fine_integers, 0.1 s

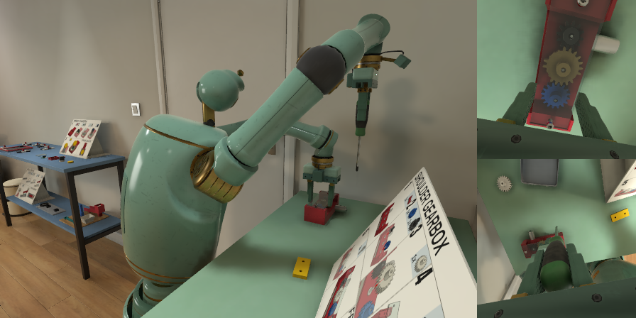R 547 -224 348, 0 0 -100, -76 -65 0, 29. L 509 -102 61, 0 1 -100, 63 -77 0, 55. Base. Camera 12 -831 399, 27 94 -22, 96 -28 -2
54674,-22382,34777,28468,-13216,-31,2908,50872,-10199,6066,-29543,-10530,-11,5518,0,0,0

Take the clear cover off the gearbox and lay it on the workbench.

54669,-22382,34802,28469,-13216,-30,2011,50837,-10220,6301,-29543,-10521,-9,4521,3,3,0
